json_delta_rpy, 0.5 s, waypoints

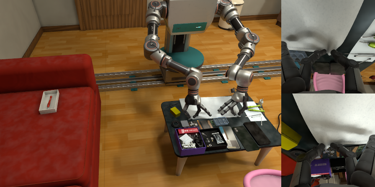R 764 -154 289, 31 1 -95, 6 100 3, 13, tips 0 -17 145, 23 102 129, 0 13 146, -23 103 129. L 783 124 290, 31 -6 -95, 9 100 -3, 10, tips 0 16 145, 23 -103 129, 0 -12 147, -23 -103 129. Base. Camera 1539 -571 1192, -75 10 -66, 14 99 -1

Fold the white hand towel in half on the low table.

{"right": {"position": {"x": -0.6, "y": 1.8, "z": -3.0}, "rotation": {"roll": 0.2, "pitch": 0.2, "yaw": 0.1}, "grip": 0.00, "thumb": {"thumb_x": 0.0, "thumb_y": 8.0, "thumb_z": 0.5}, "index": {"index_x": 0.0, "index_y": 0.3, "index_z": -0.3}, "middle": {"middle_x": 0.0, "middle_y": -7.8, "middle_z": 0.7}, "ring": {"ring_x": 0.0, "ring_y": 0.6, "ring_z": 0.1}}, "left": {"position": {"x": -0.4, "y": -1.6, "z": -3.0}, "rotation": {"roll": -0.1, "pitch": 0.1, "yaw": 0.0}, "grip": 0.00, "thumb": {"thumb_x": 0.0, "thumb_y": -6.8, "thumb_z": 0.0}, "index": {"index_x": 0.0, "index_y": 0.1, "index_z": 0.1}, "middle": {"middle_x": 0.0, "middle_y": 8.4, "middle_z": 0.4}, "ring": {"ring_x": 0.0, "ring_y": 0.1, "ring_z": 0.1}}}
